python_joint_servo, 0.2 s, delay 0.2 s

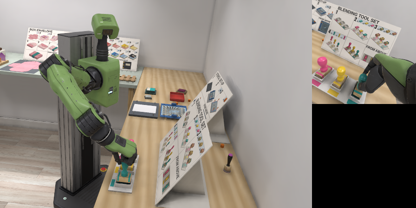R joints -35 126 73 55 117, 525 -423 104, -11 25 -96, 87 49 3, 13, tips 15 27 124, 15 65 125, 7 44 66, -10 42 58. Torso joints 513. Base. Camera 975 -1087 675, -43 82 -39, 86 50 10
arm.servo_j([-0.616, 2.203, 1.271, 0.954, 2.039])
arm.gripper.move(0.013)
arm.move_thumb(0.015, 0.027, 0.124)
arm.move_index(0.015, 0.065, 0.125)
arm.move_middle(0.007, 0.044, 0.066)
arm.move_ring(-0.010, 0.042, 0.058)
torso.move(0.513)
base.move(0.000, 0.000, 0.000)

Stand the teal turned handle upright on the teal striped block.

arm.servo_j([-0.606, 2.188, 1.275, 0.972, 2.024])
arm.gripper.move(0.000)
arm.move_thumb(0.016, 0.035, 0.123)
arm.move_index(0.016, 0.057, 0.123)
arm.move_ring(-0.010, 0.041, 0.058)
